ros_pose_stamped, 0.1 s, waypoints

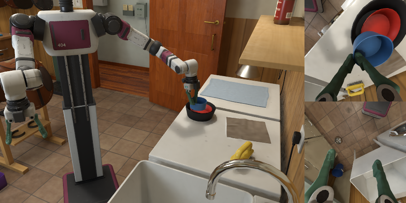R 562 -212 1091, 0 0 -100, 0 100 0, 100. L 312 601 973, 15 10 -98, -34 94 4, 1. Camera 1388 -49 1594, -84 31 -45, 35 94 1
right_pose: {position: {x: 0.5618, y: -0.2117, z: 1.0910}, orientation: {x: 0.000, y: -1.000, z: 0.000, w: 0.000}}
right_gripper: {position: 0.1000}
left_pose: {position: {x: 0.3124, y: 0.6009, z: 0.9727}, orientation: {x: -0.169, y: 0.981, z: 0.036, w: 0.082}}
left_gripper: {position: 0.0012}

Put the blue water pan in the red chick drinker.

right_pose: {position: {x: 0.5620, y: -0.2121, z: 1.0906}, orientation: {x: 0.000, y: -1.000, z: 0.000, w: 0.000}}
left_pose: {position: {x: 0.2820, y: 0.6480, z: 0.9690}, orientation: {x: -0.172, y: 0.981, z: 0.043, w: 0.083}}
left_gripper: {position: 0.0000}
